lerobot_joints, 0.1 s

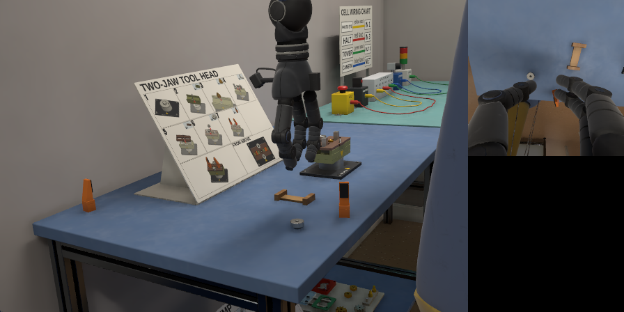R joints 126 19 -118 126 -59 19 -104, 575 -7 989, 1 -1 -100, 45 -89 1, 35, tips 0 -29 176, 15 28 178, -15 28 178. Torso joints 631. Camera -172 577 1233, 83 -50 -25, -53 -85 -7
{"j1.pos": 126.1, "j2.pos": 18.9, "j3.pos": -118.0, "j4.pos": 125.7, "j5.pos": -59.2, "j6.pos": 19.0, "j7.pos": -103.6, "grip.pos": 23, "thumb_x.pos": 0.0, "thumb_y.pos": -29.4, "thumb_z.pos": 176.4, "index_x.pos": 15.2, "index_y.pos": 28.1, "index_z.pos": 177.9, "middle_x.pos": -15.2, "middle_y.pos": 27.8, "middle_z.pos": 178.2, "t1.pos": 631.3}

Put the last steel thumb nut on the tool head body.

{"j1.pos": 124.6, "j2.pos": 16.9, "j3.pos": -118.0, "j4.pos": 126.8, "j5.pos": -57.5, "j6.pos": 16.4, "j7.pos": -106.5, "grip.pos": 23, "thumb_x.pos": 0.0, "thumb_y.pos": -29.5, "thumb_z.pos": 176.4, "index_x.pos": 15.2, "index_y.pos": 28.2, "index_z.pos": 177.9, "middle_x.pos": -15.2, "middle_y.pos": 27.9, "middle_z.pos": 178.1, "t1.pos": 630.3}
